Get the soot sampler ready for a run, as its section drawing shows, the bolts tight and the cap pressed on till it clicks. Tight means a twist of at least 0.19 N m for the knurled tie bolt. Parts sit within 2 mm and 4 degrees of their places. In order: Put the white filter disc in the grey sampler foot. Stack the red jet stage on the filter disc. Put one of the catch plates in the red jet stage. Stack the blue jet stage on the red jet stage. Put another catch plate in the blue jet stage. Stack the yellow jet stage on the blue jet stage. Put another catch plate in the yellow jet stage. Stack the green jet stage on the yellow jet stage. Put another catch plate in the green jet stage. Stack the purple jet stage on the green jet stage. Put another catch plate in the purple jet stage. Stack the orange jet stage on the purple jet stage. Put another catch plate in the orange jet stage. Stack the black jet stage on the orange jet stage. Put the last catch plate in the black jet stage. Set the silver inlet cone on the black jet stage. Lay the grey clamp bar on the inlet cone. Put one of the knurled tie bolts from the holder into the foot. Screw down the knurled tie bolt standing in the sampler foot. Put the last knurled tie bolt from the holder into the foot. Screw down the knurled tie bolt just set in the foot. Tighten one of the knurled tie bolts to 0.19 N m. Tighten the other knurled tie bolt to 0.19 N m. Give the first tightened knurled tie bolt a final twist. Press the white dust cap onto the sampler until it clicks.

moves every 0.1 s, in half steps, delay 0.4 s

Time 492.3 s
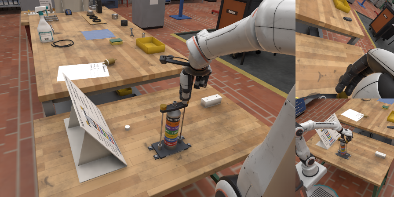C533 R539618435499600500521500598013t522549676i534581677m509587678r486561579l469560572e557516307

R507498501499538498500
R507498501498538496500
R509498500498540496500
R508498498498540496500
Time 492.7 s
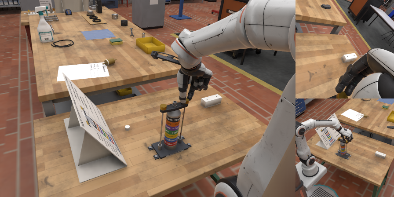C533 R539618435499600500548500588013t522549676i534580677m509587678r486561579l469560572e557516311

R508498498498538496500
R508498498497538499500
R508498498497540499500
R508498498498540496500
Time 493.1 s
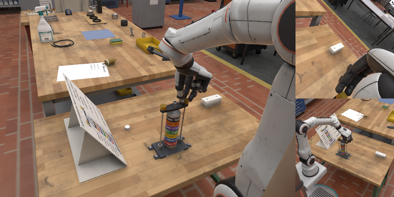C533 R539618436499600501572500570013t522549676i534580677m509587678r486561579l469560572e555516318

R508498498498540496500
R507498496497538499500
R507498496497538499500
R507498496497540499500
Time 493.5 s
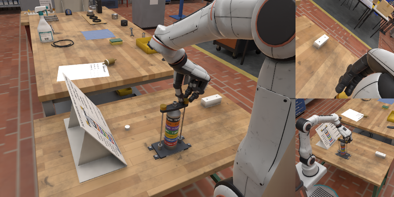C533 R539618437499600501589501546013t522549676i534580677m509587678r486561579l469560572e551516326

R507498496497540499500
R507498496497540499500
R507498496496540497500t499523492i498492497
R506498494496538497500
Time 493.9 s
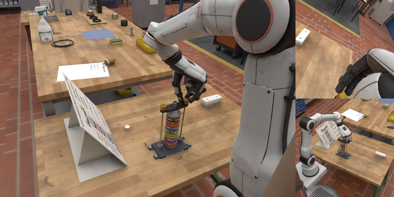C533 R539618438499600501598501519013t521549676i534580677m509587678r486561579l469560572e548518334

R506498494499538498500
R506498494500540500500
R506498494497540499500
R506498494497540499500
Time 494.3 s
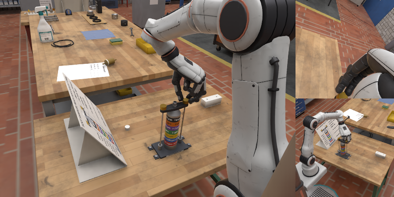C533 R540618438499600500599501489013t521548676i534579677m509587678r486561579l469560572e545521343

R504498495497540499500
R504498495498540501500
R503498494498538501500
R503498494498538501500
